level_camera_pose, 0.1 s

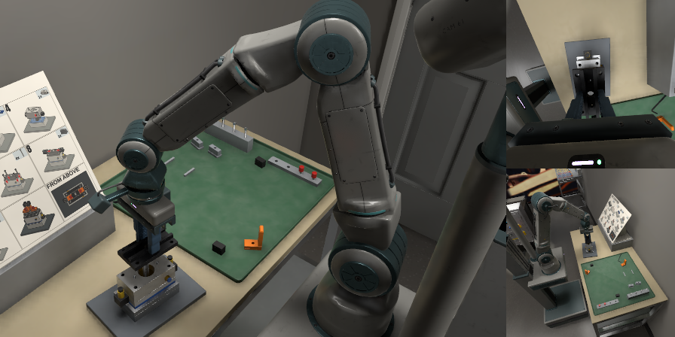R -138 751 714, 0 100 1, -72 0 70, 27. Base. Camera 922, 5 62 79, 100 -8 0
R466688428500600501428500570027 B500500500

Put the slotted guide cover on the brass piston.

R465691427500600500428500570001
